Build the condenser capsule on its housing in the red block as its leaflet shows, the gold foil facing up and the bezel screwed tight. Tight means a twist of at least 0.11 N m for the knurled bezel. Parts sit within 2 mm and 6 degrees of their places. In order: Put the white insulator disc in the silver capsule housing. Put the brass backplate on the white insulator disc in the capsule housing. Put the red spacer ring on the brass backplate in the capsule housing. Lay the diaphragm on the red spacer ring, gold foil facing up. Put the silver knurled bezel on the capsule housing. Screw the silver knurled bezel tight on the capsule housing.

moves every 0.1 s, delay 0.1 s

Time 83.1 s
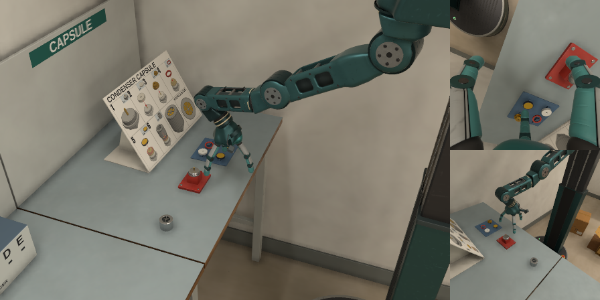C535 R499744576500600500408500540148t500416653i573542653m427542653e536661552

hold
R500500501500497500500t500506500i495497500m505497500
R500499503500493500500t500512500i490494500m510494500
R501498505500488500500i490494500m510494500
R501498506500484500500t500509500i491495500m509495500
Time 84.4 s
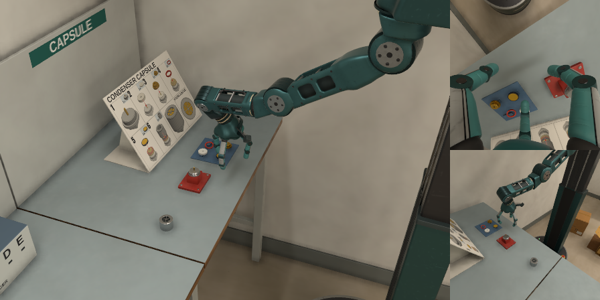C535 R501743584500600499402500480091t500442653i544526653m456526653e538666549

R501500508501481500500t500508500i490494500m510494500
R502500508500481500500t500508500i489494500m511494500
R501500509500481500500t500511500i494497500m506497500
R501501509501481500500t500512500i495497500m505497500
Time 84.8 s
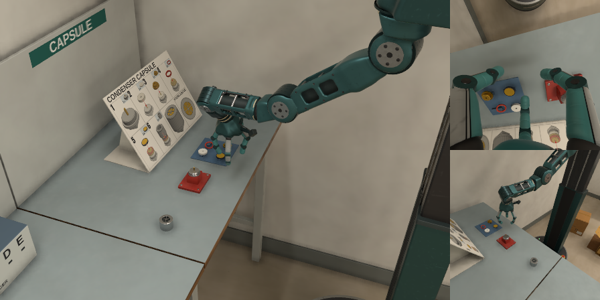C535 R501743587500600499412500453066t500451653i533519653m467519653e541670547

R501500509501482500500t500512500i497498500m503498500
R502501509500482500500t500502499i497498499m503498499
R501501509500481500500t500507498i489493496m511493496
R501501508500481500500t500504500i499499500m501499500
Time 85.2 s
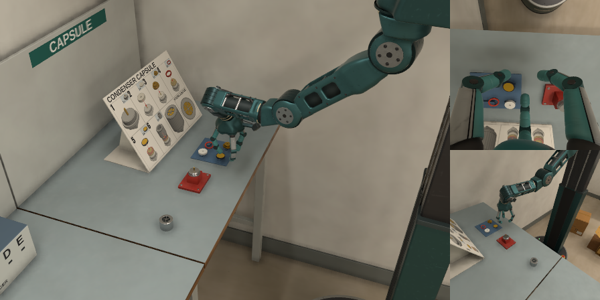C535 R501743591500600500428500431053t500462652i528516652m472516652e544673546

R501501509501481500500t500505499i495497499m505497499
R501501508501481501500t500511497i490494496m510494496
R501502508500481501500t500501501i503502501m497502501
R502502508500481500500
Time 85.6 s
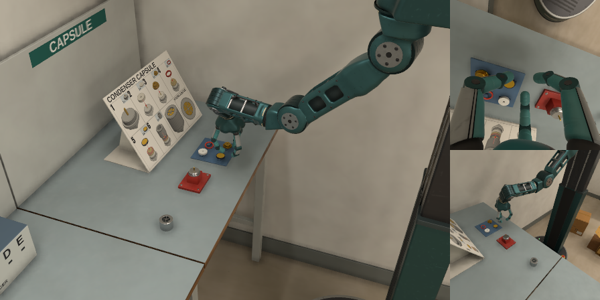C535 R502744595500600500450500413033t500471650i520511650m480511650e548677545

R501502508500481500500t500495502
R501503508500482500500
R501503508500482501500
R501503507501481501500
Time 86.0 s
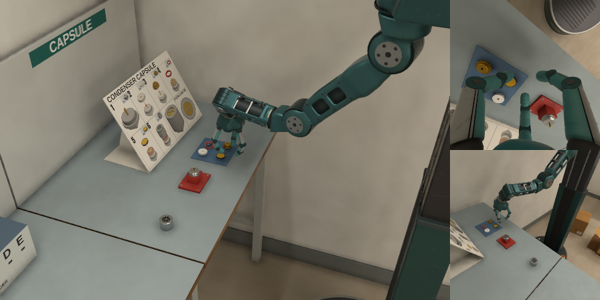C535 R502745598500600500475500403047t500468652i527516653m473516653e552680545

R501504505501481500500
R500504504500482500500
R501503502500485500500
R500502501500488501500
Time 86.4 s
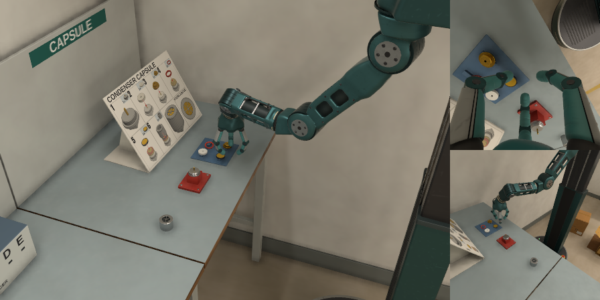C535 R503746600500600500502500400048t500467652i528516653m472516653e556683544

R500501500500492501500
R500501500500497500500
R500500500
hold
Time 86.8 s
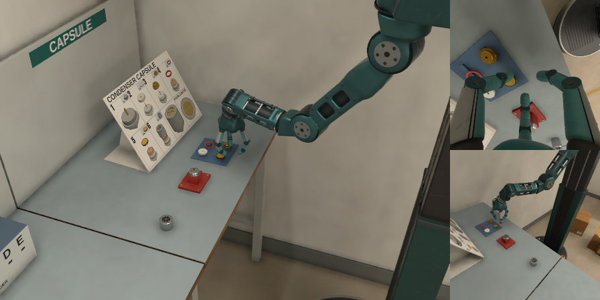C535 R503747601500600500512500401048t500467652i528516653m472516653e558684544

hold
B505500500
B518500500
B534500500
B547500500
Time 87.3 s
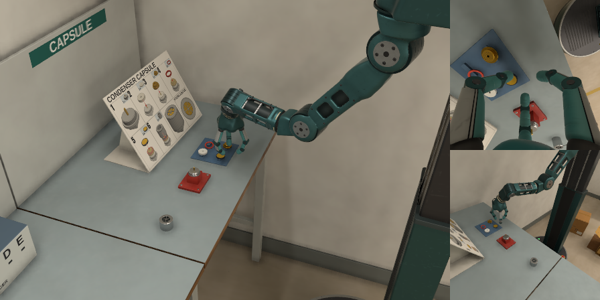C535 R501746601500600500511500401048t500467652i528516653m472516653e555684545

B551500500
B548500500
B537500500
B521500500
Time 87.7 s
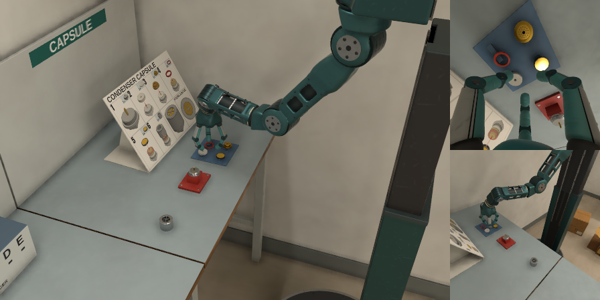C535 R481747610501600500511500401048t500467652i528516653m472516653e537684553

hold
hold
hold
R499500500
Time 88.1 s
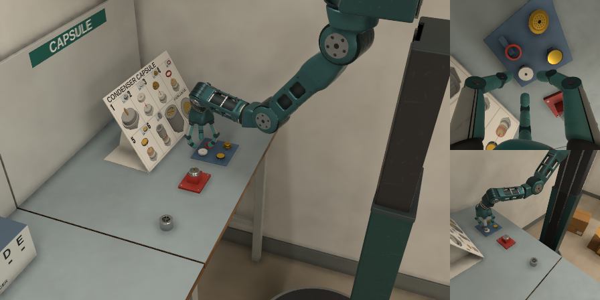C535 R477747612500600500511500401048t500467652i528516653m472516653e532684555

hold
hold
hold
hold
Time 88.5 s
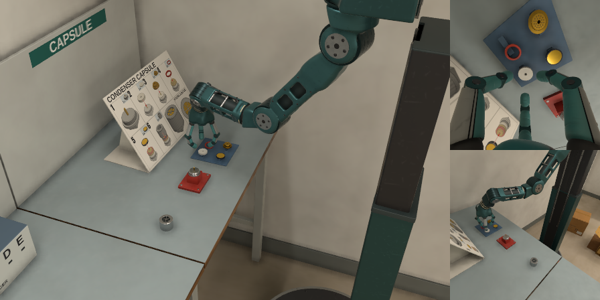C535 R477747612500600500511500401048t500467652i528516653m472516653e532684555

R502504499500499500500
R501511500500498500500
R501515501500497500500
R501516501500496500500
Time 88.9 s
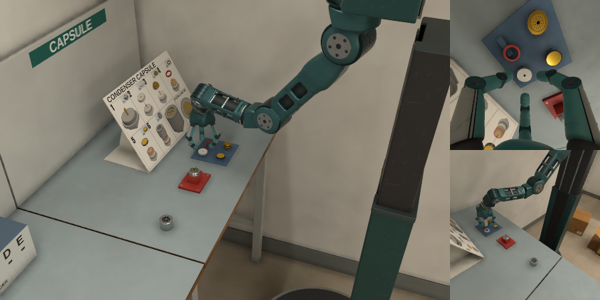C535 R477749611500600500513500401048t500467652i528516653m472516653e532684555

R501514500500496500500
R501511500
R501507500
R500505500
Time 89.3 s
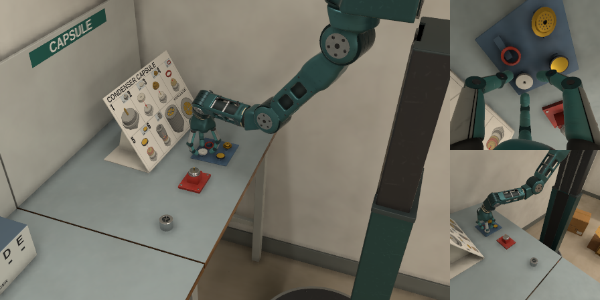C535 R478755612500600500518500402048t500467652i528516653m472516653e532684555

hold
R499501500
hold
R500500499500499500500
